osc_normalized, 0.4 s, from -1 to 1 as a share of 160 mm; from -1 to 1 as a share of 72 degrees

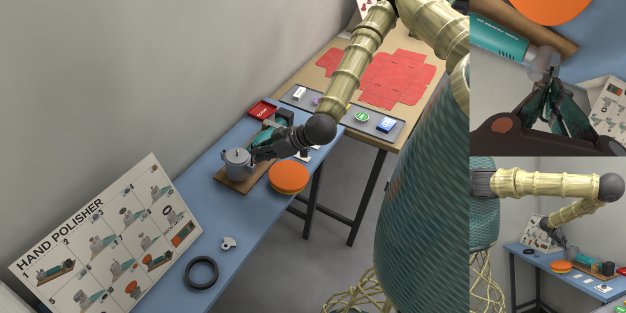R 593 -130 156, 74 20 -64, -25 97 0, 5. Base. Camera 162 527 929, 44 -55 -71, -80 -59 -4

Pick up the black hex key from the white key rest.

[-0.004, 0.004, -0.019, 0.000, 0.000, 0.000, 1.00, 0.000, 0.000, 0.000]
